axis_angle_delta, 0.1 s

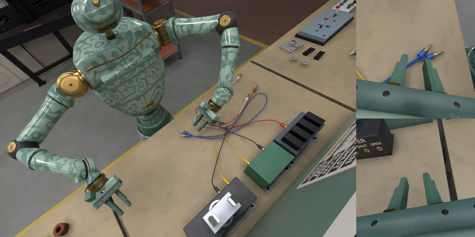R 552 -359 953, 76 9 -64, 12 -99 0, 28. L 451 101 887, -12 -74 -66, -99 16 -1, 28. Base. Camera 787 -143 1596, -52 24 -82, 62 77 -17

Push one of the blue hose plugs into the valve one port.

right position: 0.0 0.0 -0.1
left position: -0.9 -0.1 -1.1; rotation: 0.07 0.06 -1.00 6.2
base: 0.0 0.0 0.0
